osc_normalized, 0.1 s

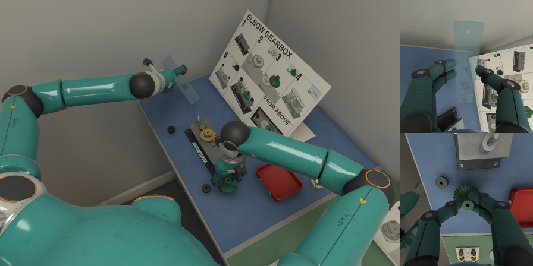R 390 -73 60, 0 2 -100, 76 -65 -1, 9, tips 0 -13 145, 12 11 146, -12 13 146. L 663 204 141, 82 -5 -58, 42 -63 65, 34, tips 0 25 145, 12 -26 146, -12 -26 146. Base. Camera -32 -160 895, 54 22 -81, 37 -93 -1

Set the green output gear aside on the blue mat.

[0.001, 0.001, -0.048, 0.000, 0.000, 0.000, 1.00, 0.000, 0.000, 0.000, 0.000, 0.000, 0.000, 0.000, 0.000, 0.000, 0.000, 0.000, 0.000, 0.000, 0.000, 0.000, 0.70, 0.000, 0.000, 0.000, 0.000, 0.000, 0.000, 0.000, 0.000, 0.000, 0.000, 0.000, 0.000]
